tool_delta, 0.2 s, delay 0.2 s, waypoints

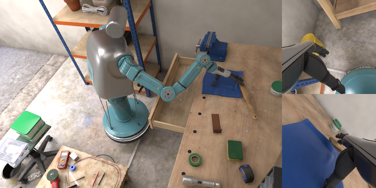R 334 1064 898, 14 98 -17, 91 -19 -37, 96, tips -6 -20 115, 27 144 96, 3 147 109. L -209 1423 1231, -26 96 -11, -88 -29 -38, 96, tips 15 12 123, 21 -106 124, 4 -106 125. Camera 1960, -13 76 64, 98 17 0

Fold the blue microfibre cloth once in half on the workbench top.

R501486502500501500500t512509507i500500501m501508491 L500500500500500500500
